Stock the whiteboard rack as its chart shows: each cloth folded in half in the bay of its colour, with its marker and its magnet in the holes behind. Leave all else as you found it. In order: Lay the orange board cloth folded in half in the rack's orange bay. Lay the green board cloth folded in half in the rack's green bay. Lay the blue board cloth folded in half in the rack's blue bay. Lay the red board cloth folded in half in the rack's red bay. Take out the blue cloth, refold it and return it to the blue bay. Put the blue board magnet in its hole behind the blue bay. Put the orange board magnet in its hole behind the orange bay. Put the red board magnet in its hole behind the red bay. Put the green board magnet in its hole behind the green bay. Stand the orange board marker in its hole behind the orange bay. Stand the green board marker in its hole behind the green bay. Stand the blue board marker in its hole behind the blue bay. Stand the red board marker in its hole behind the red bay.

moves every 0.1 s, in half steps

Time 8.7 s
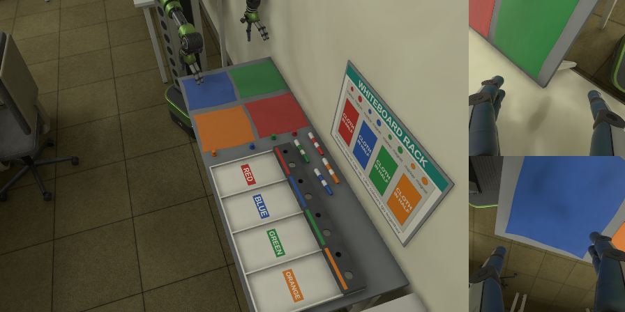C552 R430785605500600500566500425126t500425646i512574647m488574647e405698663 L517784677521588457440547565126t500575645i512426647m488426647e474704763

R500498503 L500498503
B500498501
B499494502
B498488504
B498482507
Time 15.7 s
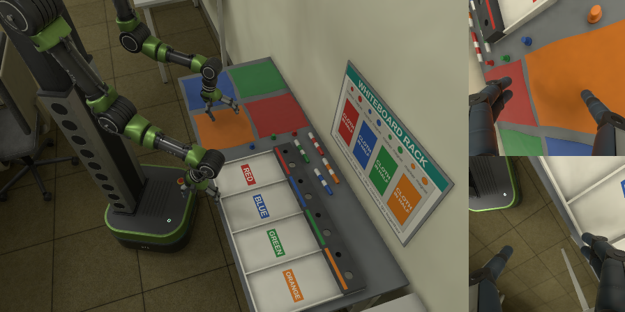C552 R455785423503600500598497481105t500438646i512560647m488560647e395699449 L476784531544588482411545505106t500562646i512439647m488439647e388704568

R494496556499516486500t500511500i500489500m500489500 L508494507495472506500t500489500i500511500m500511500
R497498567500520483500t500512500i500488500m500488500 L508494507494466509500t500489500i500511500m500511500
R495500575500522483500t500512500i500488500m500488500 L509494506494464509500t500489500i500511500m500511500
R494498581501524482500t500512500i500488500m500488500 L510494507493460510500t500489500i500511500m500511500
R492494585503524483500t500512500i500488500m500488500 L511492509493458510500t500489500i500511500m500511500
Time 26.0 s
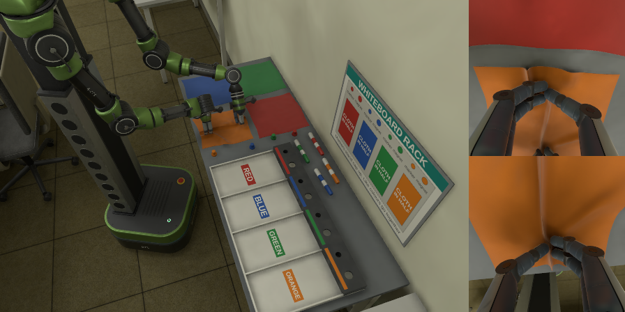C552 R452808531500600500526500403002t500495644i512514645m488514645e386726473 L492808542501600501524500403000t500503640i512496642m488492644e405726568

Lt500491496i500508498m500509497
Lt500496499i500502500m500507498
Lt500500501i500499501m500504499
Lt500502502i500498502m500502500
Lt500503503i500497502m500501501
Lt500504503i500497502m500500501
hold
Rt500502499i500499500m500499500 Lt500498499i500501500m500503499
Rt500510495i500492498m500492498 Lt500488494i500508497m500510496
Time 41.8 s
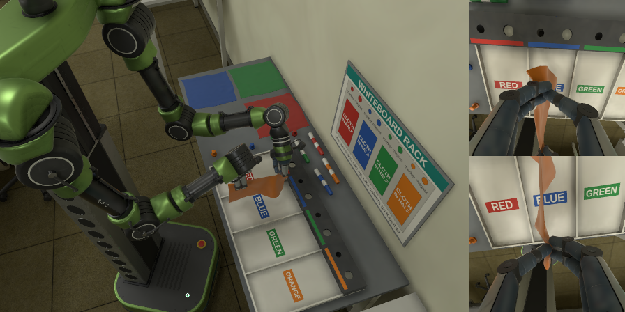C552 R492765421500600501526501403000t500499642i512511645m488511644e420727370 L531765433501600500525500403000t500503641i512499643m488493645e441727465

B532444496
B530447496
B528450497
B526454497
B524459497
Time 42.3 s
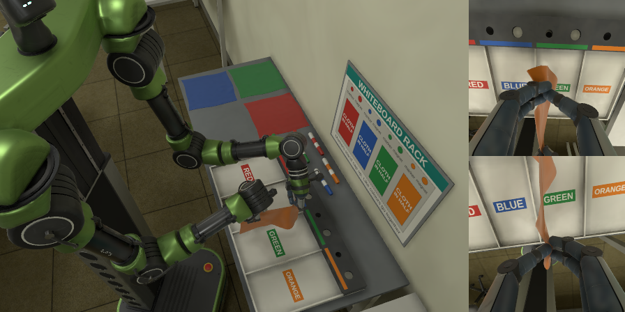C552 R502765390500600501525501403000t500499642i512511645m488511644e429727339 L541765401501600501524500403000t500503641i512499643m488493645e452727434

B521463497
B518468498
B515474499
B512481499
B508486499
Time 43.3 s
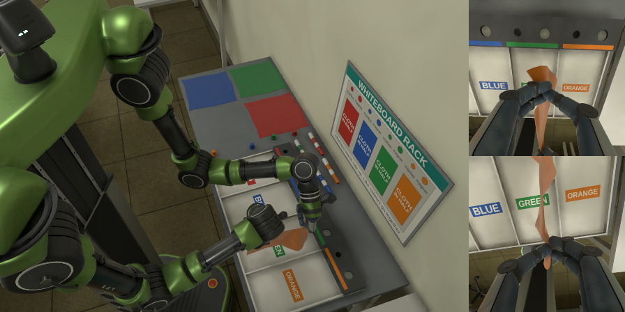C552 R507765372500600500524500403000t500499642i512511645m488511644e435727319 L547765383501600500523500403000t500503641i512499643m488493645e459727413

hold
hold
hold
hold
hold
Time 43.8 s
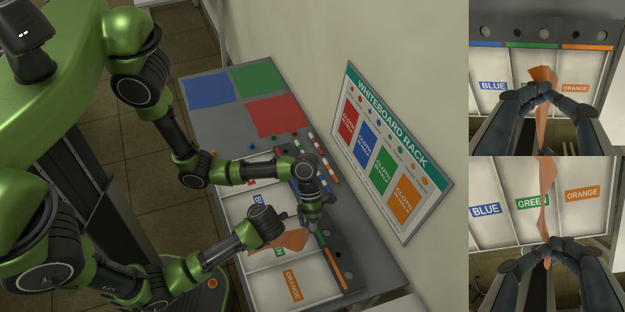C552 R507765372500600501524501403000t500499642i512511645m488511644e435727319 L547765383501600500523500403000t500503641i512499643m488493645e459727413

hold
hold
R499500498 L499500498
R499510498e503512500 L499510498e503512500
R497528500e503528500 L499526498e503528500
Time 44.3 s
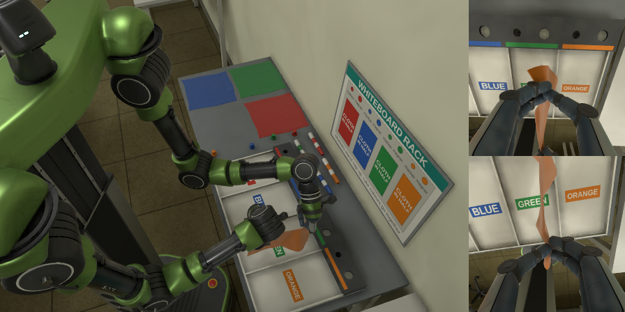C552 R507766372500600500524500403000t500499642i512511645m488511644e435727319 L547766383501600500523500403000t500503641i512499643m488493645e459727413

R497544500e500544500 L497544500e502544499
R497550500e500552500 L497550500e503552500
R497544500e503548500 L498544501e503548500
R497528500e503532500 L500528500e503532500
hold
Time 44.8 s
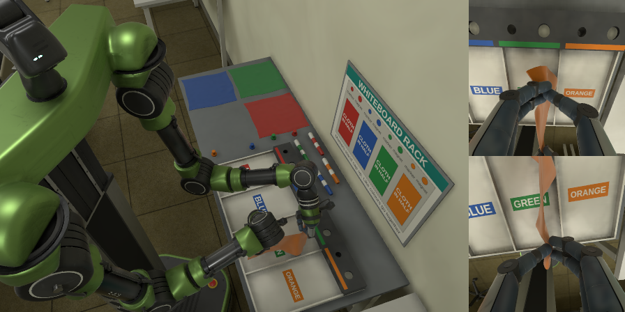C552 R507775372500600500524500403000t500499642i512511645m488511644e435736319 L547775383501600500523500403000t500503641i512499643m488493645e459736413

hold
L497500500
hold
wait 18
R499500496 L500500497
R500502493503498500500 L501504494503498500500
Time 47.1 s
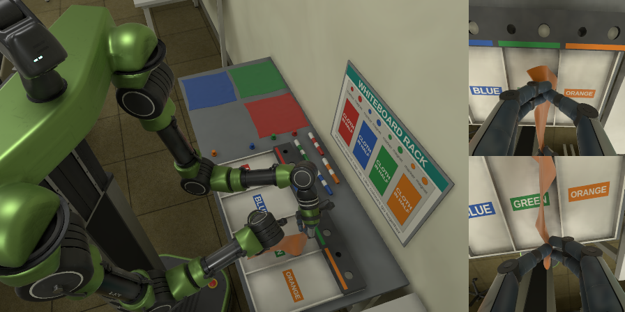C552 R507775372500600500524500403000t500499642i512511645m488511644e435736319 L547775383501600500523500403000t500503641i512499643m488493645e459737413

R503508488503496500500 L503508490504496502500
R506512481506494501500 L505512486506492501500
R508516474506492501500 L507516480508492501500
R509520469508492501500 L510522476508492501500
R510522466508492501500 L510524473508494501500
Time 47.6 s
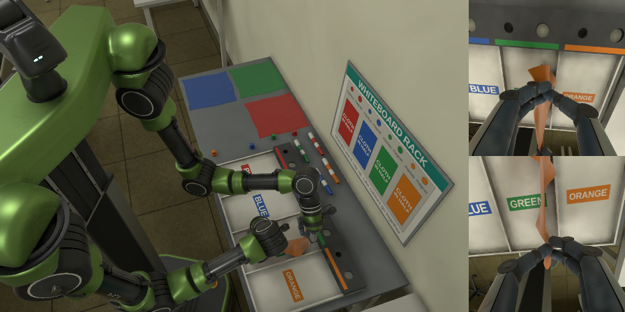C552 R509777369499600503527504404000t500499642i512511645m488511644e436736317 L548777380500600504527504404000t500503641i512499643m488493645e461736412

R510524463510496503500 L509524471510496503500
R509524464510498503500 L509526469510498503500
R509526464508498504500 L508526467510498503500
R509526464507500502500 L510528466508500501500
R507528465508500501500 L508528467508500501500
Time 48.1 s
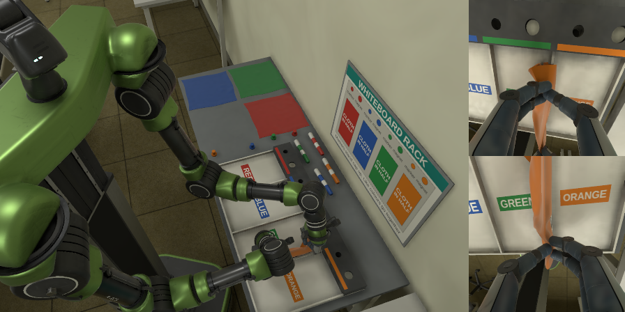C552 R512783361497599510530511405000t500499642i512511645m488511644e436737315 L550784373497599511529512405000t500503641i512499643m488493645e465735409

R507530465508500501500 L507528465508500501500
R509530464510500503500 L509526464508500501500
R509528464508500504500 L510526463508500501500
R509526464508500501500 L510524463508500501500
R510526463508500501500 L511524465
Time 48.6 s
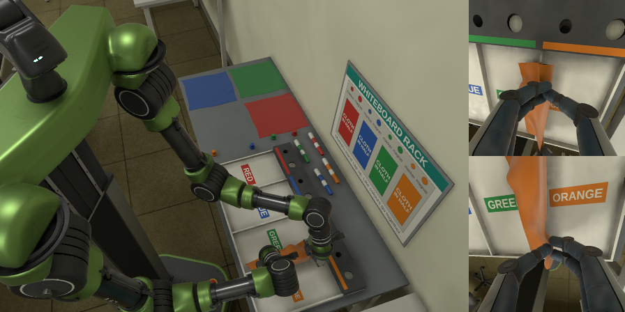C552 R513789354495599516529517406000t500499642i512511645m488511644e437736313 L552789367495598517528518406000t500503641i512499643m488493645e470733404

R510524463508500501500 L511524465506500501500
R512522462507500502500 L511522465508500501500
R511522460507500502500 L510520463508500501500
R508520460507500502500 L510518463508500501500
R508520460508500501500 L510516463507500502500
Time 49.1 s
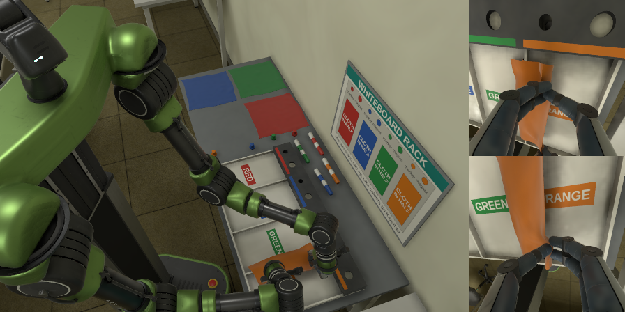C552 R516795346493597523529524407000t500499642i512511645m488511644e440736311 L555795359494597523528524407000t500503641i512499643m488493645e476730399

R509520459508500501500 L510516463507500502500
R511520460507500502500 L510516463506500501500
R509518461507500502500 L510516463507500500500
R510516463507500502500 L510516463507500500500
R509512464507500502500 L510514463507500502500
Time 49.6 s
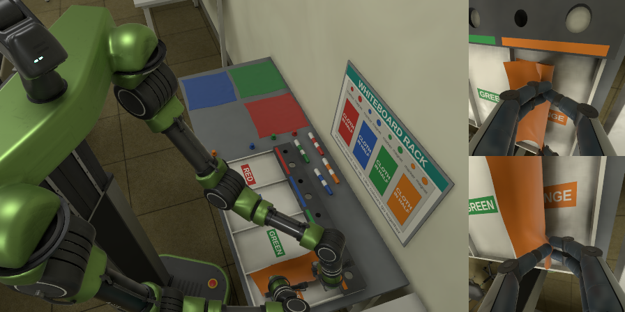C552 R519799338491596528529530409000t500499642i512511645m488511644e444735308 L558798351492596528528529408000t500503641i512499643m488493645e482725392

R507510465506500501500 L510512466506500501500
R506510468506500501500 L508510470506500501500
R507510472506500501500 L506506474
R505508476 L504504478503500500500
R504506482 L501502482503500500500
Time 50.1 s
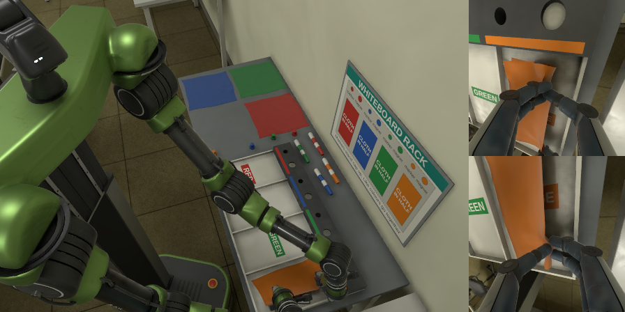C552 R521801331490594533528534410000t500499642i512511645m488511645e448733306 L560801344491594532527533410000t500503641i512499643m488493645e489718386

R502504486501500502500 L501502487
L501500492
R501500494 L500500497
hold
hold
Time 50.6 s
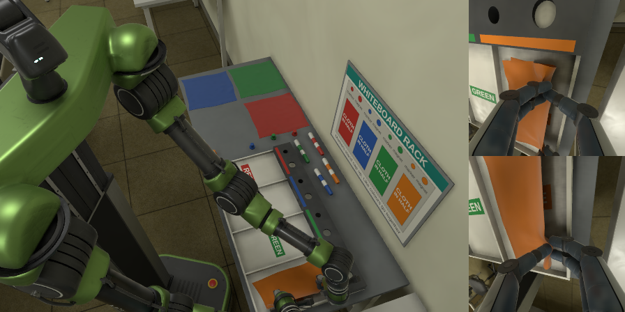C552 R522802329490594533528535410000t500499642i512511645m488511644e449732305 L560801342491594533527534410000t500503641i512499643m488493645e490716384

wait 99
Rt500518488m500484493 Li500512494m500518491
R497496500t500507494i500491496m500492496 L500496500t500493495i500502497m500508495
R498494497t500487502i500505501m500506501 L500494497t500512502i500486502m500492500
R499492496t500475504i500514502m500515502 L502492496t500523504i500482503m500482501
R500492497t500473504i500517502m500517503 L499492496t500526505i500480504m500479502
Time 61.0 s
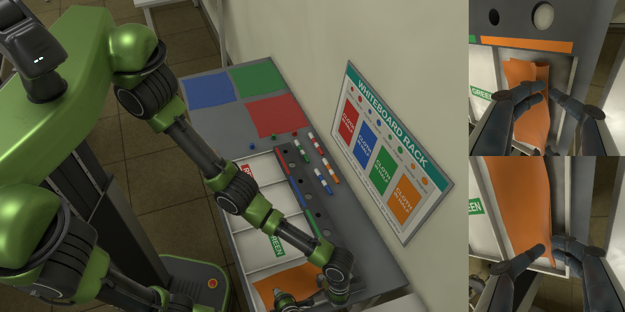C552 R522801329490594533528535410018t500483645i512518646m488519646e449733305 L561800342491594533527534410015t500517644i512486645m488483646e491716383

R500490497t500483502i500512501 L499490496t500517502i500484502m500485501
R500486497497500500500m500505500 L499486498497500500500t500507501m500494501
R500480497493500498500t500499500i500501500 L499478498494500499500t500501500
R500470497489500495500 L499470498489500498500
R499460498485500493500 L499460498485500496500
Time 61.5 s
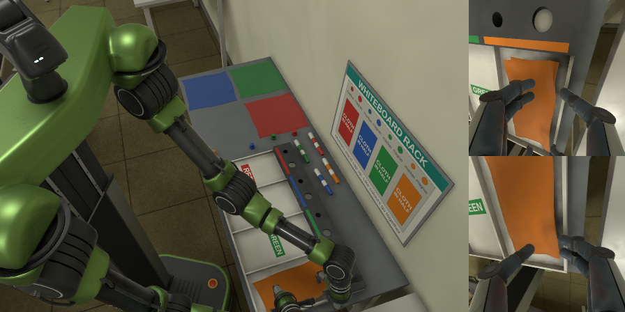C552 R522798328491595530528532409037t500472645i512527647m488526646e448733305 L561797341492595530527531409038t500528646i512474647m488473647e490717384

R498456501482500493500 L497458502481500494500
R496458505481500494500 L495458504480500493500
R496460508479500495500 L493462508481500494500
R495462511479500495500 L494464509481500494500
R495466514479500495500 L495466514481500494500
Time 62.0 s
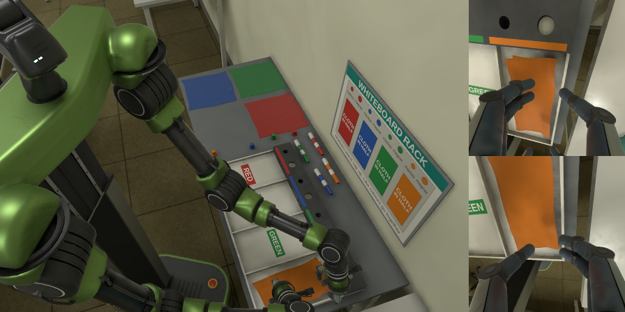C552 R522790328495598517529518406037t500472645i512527647m488527646e444735307 L560790341496598517529517406037t500528646i512473647m488474647e483724391

R495470516480500493500 L495468516480500493500
R494472519480500493500 L494472519481500494500
R493476520482500493500 L493476520481500494500
R493482520485500496500 L493482518485500496500
R493490515489500498500 L495488516488500497500
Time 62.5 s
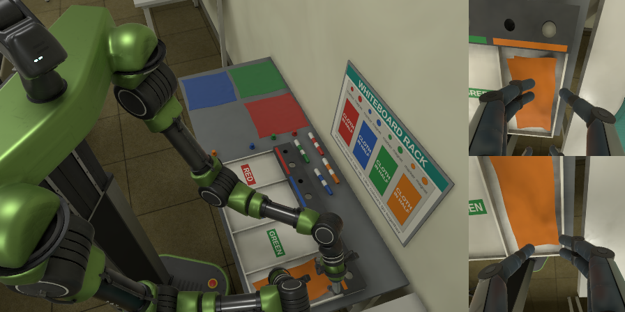C552 R521784332499600503530503405037t500472645i512527647m488527646e440736310 L559784345501600502529502404037t500528646i512473647m488474647e477729397

hold
hold
hold
hold
B500501500
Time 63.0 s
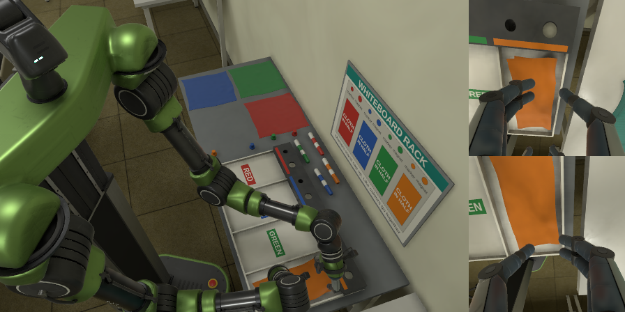C552 R521784332499600501530501405037t500472645i512527647m488527646e440736310 L559784345501600500529500404037t500528646i512473647m488474647e476730399

B498505501
B496510502
B493516503
R498496507499500498500 B491521504
B489526505
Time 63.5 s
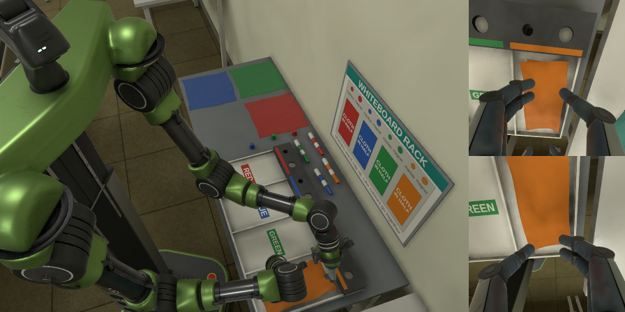C552 R519784342500600501531501405037t500472645i512527647m488527646e439736318 L558784355501600501530500405037t500528646i512473647m488474647e474730407

R498498504 B487530506
B485535507
B483540508
B481544509
B479548509
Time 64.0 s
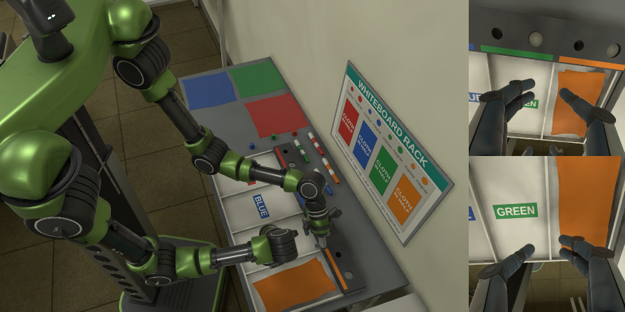C552 R516784368500600501534501406037t500472645i512527647m488527646e436736340 L554784382501600501533500406037t500528646i512473647m488474647e469730430

B478552510
B477555511
B475557512
B474560512
B473563512
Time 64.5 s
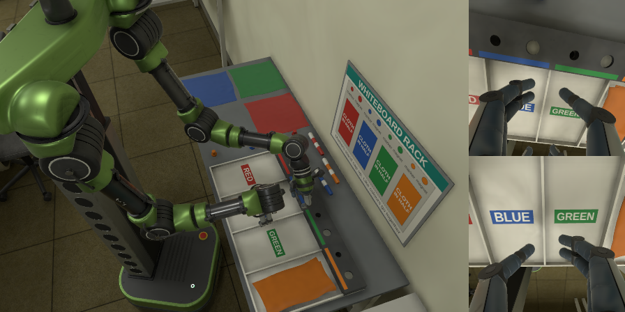C552 R509784406500600501538501407037t500472645i512527647m488527646e431736374 L546784422501600501537500407037t500528646i512473647m488474647e459730465

B472565513
B471566513
B471567513
B471567514
B471567514
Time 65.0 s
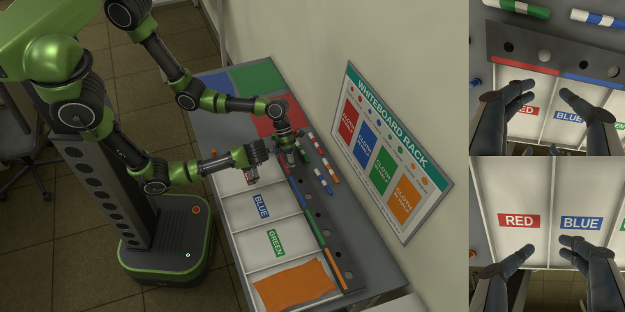C552 R499784450500600500542500409037t500472645i512527647m488527646e422736414 L535784468501600500541500409037t500528646i512473647m488474647e446730506

B471567513
B471567513
B471566513
B472564513
B473562513
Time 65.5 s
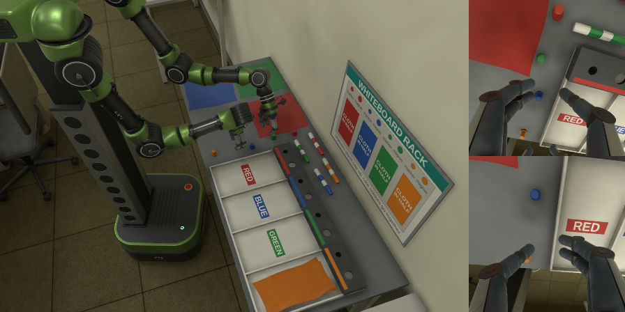C552 R488784489500600500546500411037t500472645i512527647m488527646e412736453 L523784509501600500545500411037t500528646i512473647m488474647e431730546

B474560512
B476558511
B477555511
B478551510
B480547509
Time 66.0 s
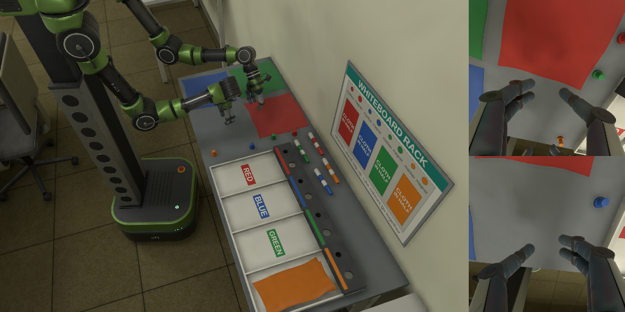C552 R476784526500600500550500413037t500472645i512527647m488527646e402736486 L511784547501600500549500413037t500528646i512473647m488474647e417730580

B482543509
B483539508
B485535507
B487530506
B489525505
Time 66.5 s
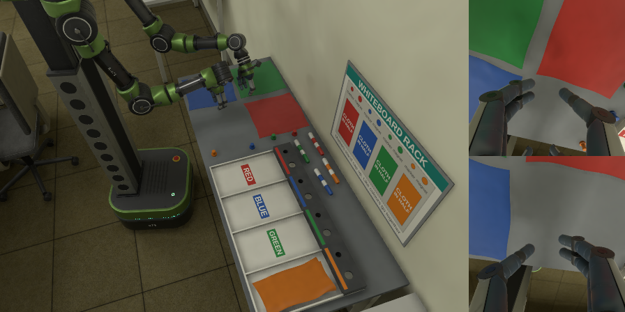C552 R466784551500600500553500415037t500472645i512527647m488527646e394736508 L500784574501600500552500415037t500528646i512473647m488474647e407730602

B491520504
B494515503
B496510502
hold
hold
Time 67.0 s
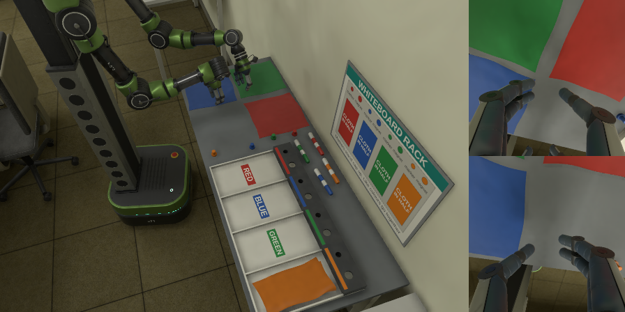C552 R464784558500600500553500415037t500472645i512527647m488527646e391736516 L498784581501600500553500415037t500528646i512473647m488474647e403730610

hold
hold
hold
hold
hold
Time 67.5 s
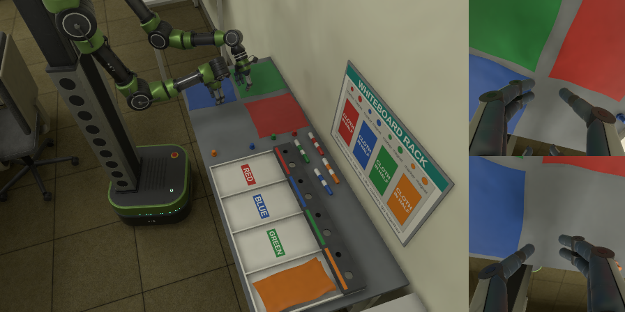C552 R464784557500600501553500415037t500472645i512527647m488527646e391736515 L498784580501600501553500415037t500528646i512473647m488474647e403730610

R498506501e503506500 L498506501e503506500
R499522498e503522500 L499522498e503522500
R499540498e503540500 L499540498e503538500
R499554498e503550500 L499554498e503550500
R498560501e503554500 L498560501e503554500
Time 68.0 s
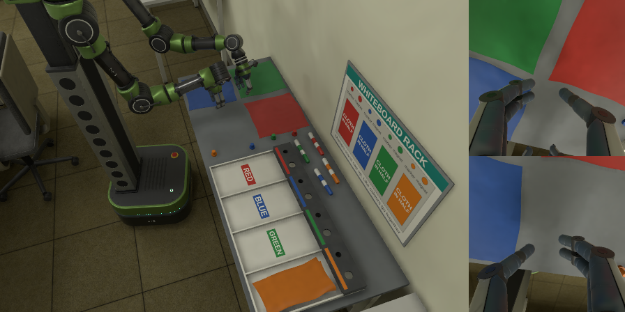C552 R464790557500600501553501415037t500472645i512527647m488527646e391741515 L498789580501600501553500415037t500528646i512473647m488474647e403735610

R498556501e503554500 L498554501e503554500
R498542501e503548500 L498540501e503548500
L497522500
hold
hold
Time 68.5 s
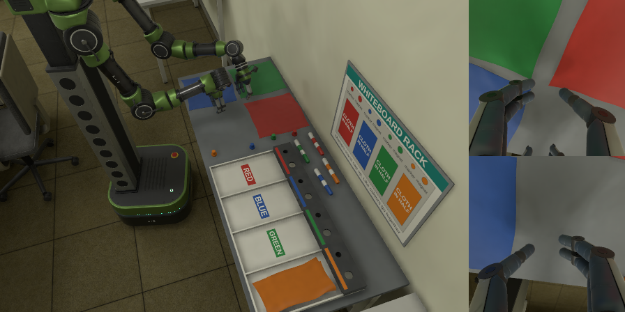C552 R464798557500600501553501415037t500472645i512527647m488527646e391749515 L498797580501600501553500415037t500528646i512473647m488474647e403743610

R497500500
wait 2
R501500504t500498500i500503500m500503500 L501500504t500502500i500497500m500497500
R504500512500502500500 L505500511502502499500
R510500527500504497500t500498500 L512500523502504496500t500502500i500498500
R518500541500506497500i500501500 L519500536502506496500
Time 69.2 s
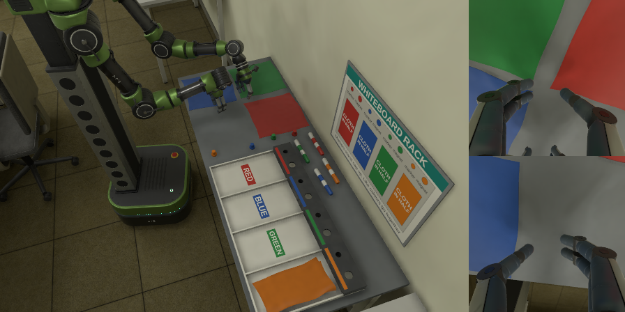C552 R464798559500600501553500415041t500470645i512529647m488529646e392749516 L499798582502600501552500414042t500530646i512471647m488471647e404743610

R524500554500508497500 L527500547504506495500
R529502563502508496500 L534500554505508494500
R532502571501508494500 L538500559505508494500
R533502572501510494500 L536502560504510492500
R534500574501510494500 L538502562506510491500
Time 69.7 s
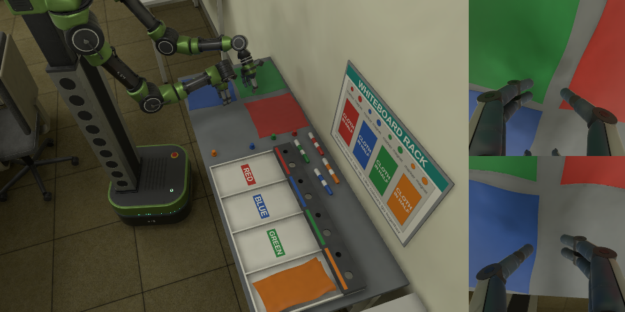C552 R472799574503600500547499412042t500470645i512529647m488529646e399746521 L507798594507600504546501411042t500530646i512471647m488471647e408741613

R534502574502510496500 L539502563506510491500
R531502574504510495500 L539502563507510492500
R531504574504510495500 L539500563505510494500
R530502575502510493500 L538502562505510494500
R529502578501510494500 L540502562506508491500
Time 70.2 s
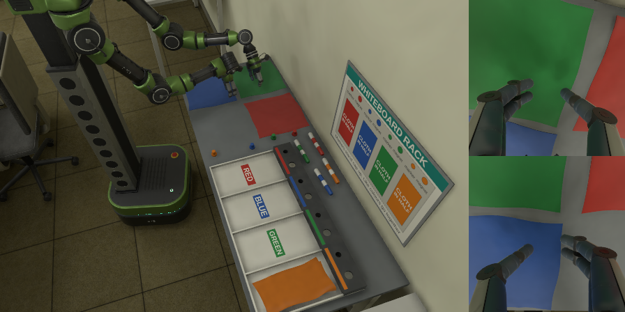C552 R479800589506600501540499408042t500470645i512529647m488529646e406742529 L515799607512599507540502408042t500530646i512471647m488471647e415737618

R529500578501510494500 L539502561506508491500
R532500578501510494500 L539500561506508491500
R532500578501510494500 L539500561505510494500
R533500575504510495500 L539500561505510494500
R530500572504508495500 L539500561504510492500
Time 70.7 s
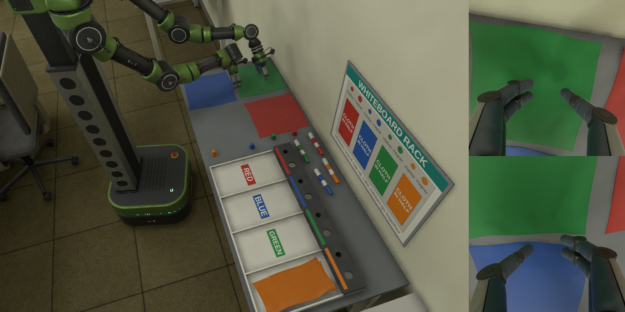C552 R486800606509600501534498406042t500470645i512529647m488529646e415733539 L524800620518598510534503406042t500530646i512471647m488471647e422731622

R528500566502508496500 L534500557504508492500
R522500558501508494500 L530500552505508494500
R520500547 L526500543505506494500
R516500535502506496500 L521498532
R512498523 L514498522502502496500
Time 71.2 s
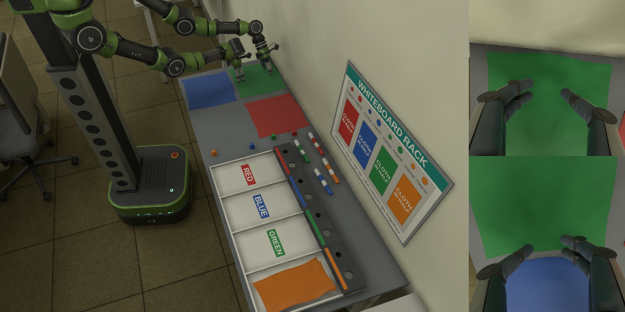C552 R491801617512599501529498404042t500470645i512529647m488529646e422723549 L531800630522597512530505405042t500530646i512471647m488471647e429724627

R507498512 L507496510502502499500
L502496503
hold
hold
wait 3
R496496495
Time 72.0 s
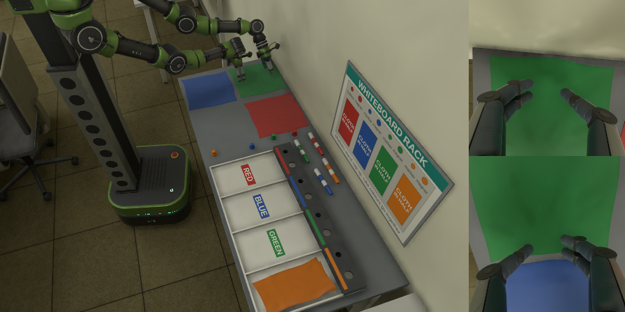C552 R492801619512599502528498404042t500470645i512529647m488529646e424721550 L532800631523597512529505404042t500530646i512471647m488471647e431722628

L495496496
hold
hold
hold
R498498497 L498498497
R498506497e504504502 L499506498e506504501
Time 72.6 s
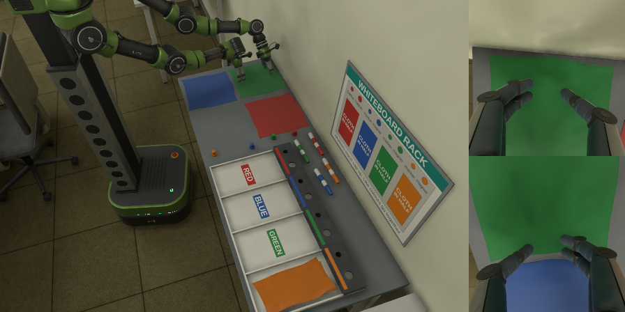C552 R492801618512599502528498404042t500470645i512529647m488529646e423721550 L531800631523597512529505404042t500530646i512471647m488471647e431723628

R498520497e504518502 L499518498e506516501
R496530498e504528502 L496530498e506528501
R497528500e504526502 L497528500e506526501
hold
hold
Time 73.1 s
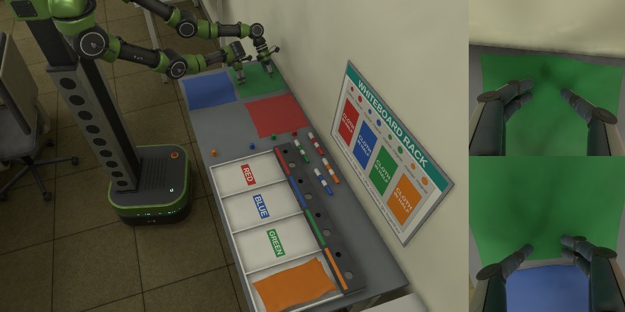C552 R492806618512599502528498404042t500470645i512529647m488529646e423727550 L532805631523597512529505404042t500530646i512471647m488471647e431728628

R498498497
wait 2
L498498497
hold
R498500497 L498500497
R496504498499500498500 L496504495
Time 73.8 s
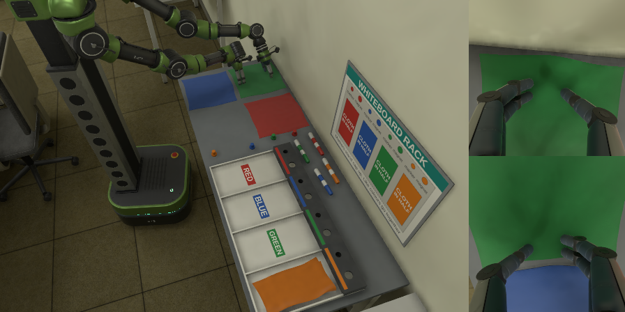C552 R492806618512599502528498404042t500470645i512529647m488529646e423727550 L532806631523597512529505404042t500530646i512471647m488471647e431728628

R496506498 L496506495503500500500
R496508498497502500500 L496508495
R498506497 L496508495
R498506497
R498504497499500498500 L496504498
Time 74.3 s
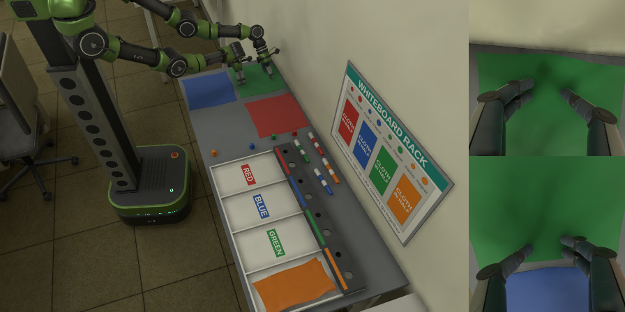C552 R491807618513599500528497404042t500470645i512529647m488530646e424725551 L531807631523597513529506405042t500529645i512471647m488470647e432727628

L496504498m500501499
Rm500499500 Lt500501500
R496504495
hold
Rt500499501 Lt500502501
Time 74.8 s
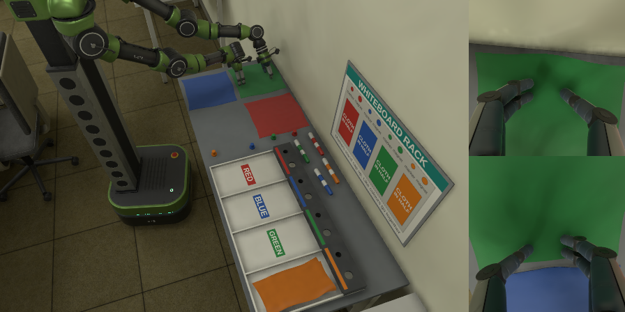C552 R491807618513599500528497404042t500470645i512529647m488529646e424726551 L532807630523597513529506404041t500529645i512471647m488471646e432727628

hold
Rt500504500i500495500m500495500 L496504498503500500500t500497501i500505500m500504501
Rt500505500 Lt500496500
R498506497497500500500i500495500 L496504498506500501500t500495500i500505500m500504500
Rt500505500i500495500m500496500 Lt500495500i500505500m500505500
Rt500505500m500496500
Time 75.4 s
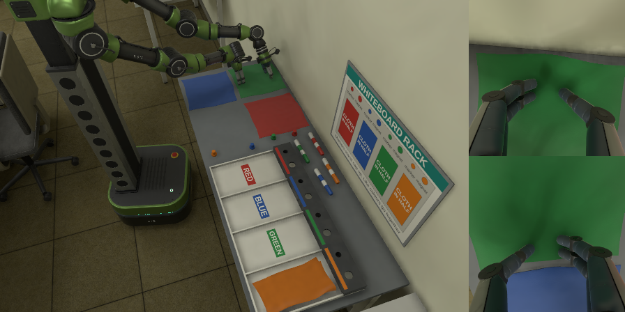C552 R491807619513599500528497404034t500472646i512523647m488524646e424725551 L532807630523596514529507405033t500527646i512477647m488476647e432727627

Rt500505500m500496500 Lt500498500i500502500m500502500
R498506494t500509498i500495499m500495499 Lt500486496i500510497m500510497
Rt500520493i500486496m500487496 Lt500476491i500517494m500517494
Rt500528488i500480492m500481493 Lt500475490i500517494m500517494
Rt500520492i500485495m500484495 Lt500507503i500493502m500495502
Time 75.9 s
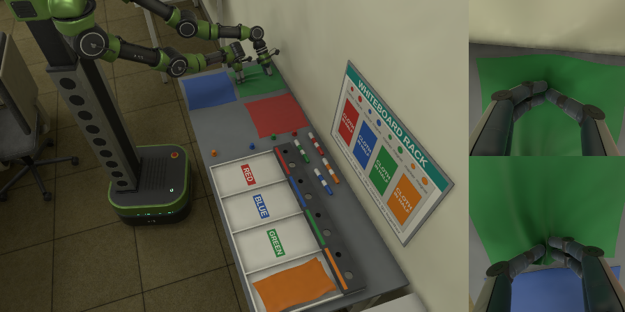C552 R492808618513599499528496404000t500493639i512508642m488510642e424725551 L531808630522596515529508405000t500505638i512493641m488492642e432727627

Rt500506499i500494499m500493499
Rt500503501i500496500m500496500 Lt500510506i500493504m500493504
R493498498497500500500t500507498i500492498m500493498 L494498499501500502500t500492498i500508499m500504500
Rt500509497i500491497m500491497 Lt500481492i500518494m500515495
Rt500508497i500491497 Lt500476487i500521491m500520492
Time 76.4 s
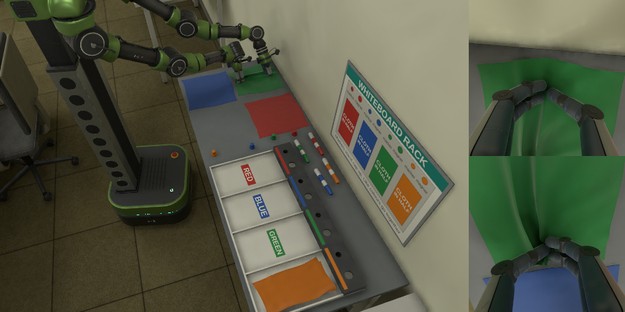C552 R491808618514599498528495404000t500495640i512506643m488508643e424725552 L531807631522596515529509405002t500508642i512491644m488489644e432727627

Rt500504499i500494499m500494499 Lt500485492i500514494m500515494
Rt500501501i500497500m500497500 Lt500495499i500505499m500508498
Rt500498502i500499501m500499501 Lt500502503i500500501m500502500
Rt500497502i500500501m500500501 Lt500507505i500496503m500498502
Rt500496502i500501501m500501500
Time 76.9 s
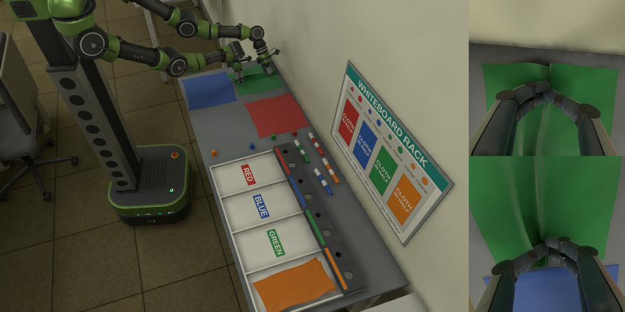C552 R491808618514599498528494404000t500492642i512506645m488508645e424725552 L531807630522596515529509405000t500504641i512494644m488493644e432727627

R498502497t500497502m500501501 L499500498t500507504i500497502m500498502
Rt500497502i500502501m500502501 Lm500498501
Rt500504499i500497499m500497499 L499500498502500499500t500496499i500504499m500503500
Rt500513493i500489495m500490496 Lt500486493i500511495m500510496
Rt500522487i500482491m500483492 Lt500478487i500518491m500517492
